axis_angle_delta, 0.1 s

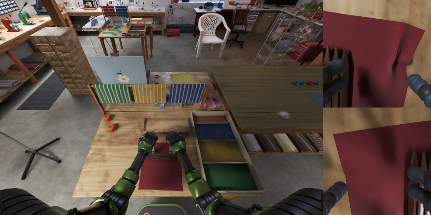R 534 -75 38, -2 0 -100, -100 0 2, 71, tips 0 -45 145, 12 44 147, -12 43 147. L 534 68 40, -3 0 -100, 100 0 -3, 72, tips 0 45 145, 12 -44 147, -12 -44 147. Base. Head 0 48. Camera 113 0 941, 67 0 -74, 0 -100 0

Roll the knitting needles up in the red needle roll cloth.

right position: 0.5 0.0 -0.5; rotation: -0.21 0.96 -0.17 0.1; thumb: 0.0 -0.1 0.0; index: 0.0 0.0 0.0; middle: 0.0 0.0 0.0
left position: 0.5 0.0 -0.5; rotation: -0.14 -0.98 0.11 0.1; gripper: 7.2; thumb: 0.0 0.0 0.0; index: 0.0 0.0 0.0; middle: 0.0 -0.1 0.0
base: 0.0 0.0 0.0
head: -0.2 0.0
